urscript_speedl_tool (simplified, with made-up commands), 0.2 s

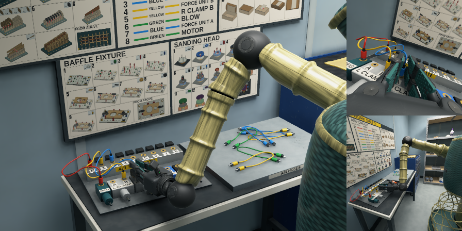R -137 847 1468, -64 4 77, 77 0 64, 13. Base. Camera 931, -1 41 91, 100 2 0

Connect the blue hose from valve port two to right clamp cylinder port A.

speedl(in_tool([0.035, 0.000, -0.002, 0.00, 0.00, 0.00]), a=5)
rq_move(240)
set_base([0.000, 0.000, 0.00])
